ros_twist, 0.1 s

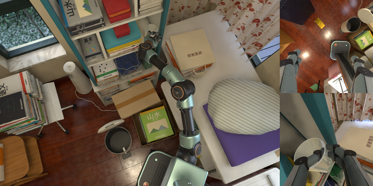R 515 -814 1124, 1 -86 -51, -95 15 -27, 0, tips 0 -8 144, 12 5 145, -12 8 146. L 313 326 1125, 0 0 -100, 0 -100 0, 126, tips 0 75 145, 12 -74 147, -12 -74 147. Camera 302 -88 2309, 12 -26 -96, -91 -41 0

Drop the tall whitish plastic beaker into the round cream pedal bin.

right_twist: {linear: {x: -0.132, y: 0.175, z: 0.021}, angular: {x: 0.02, y: 0.04, z: 0.06}}
right_gripper: {position: 0.000}
right_thumb: {thumb_x: 0.000, thumb_y: 0.000, thumb_z: 0.000}
right_index: {index_x: 0.000, index_y: 0.000, index_z: 0.000}
right_middle: {middle_x: 0.000, middle_y: 0.000, middle_z: 0.000}
left_twist: {linear: {x: 0.000, y: 0.000, z: 0.000}, angular: {x: 0.00, y: 0.00, z: 0.00}}
left_gripper: {position: 0.126}
left_thumb: {thumb_x: 0.000, thumb_y: 0.000, thumb_z: 0.000}
left_index: {index_x: 0.000, index_y: 0.000, index_z: 0.000}
left_middle: {middle_x: 0.000, middle_y: 0.000, middle_z: 0.000}
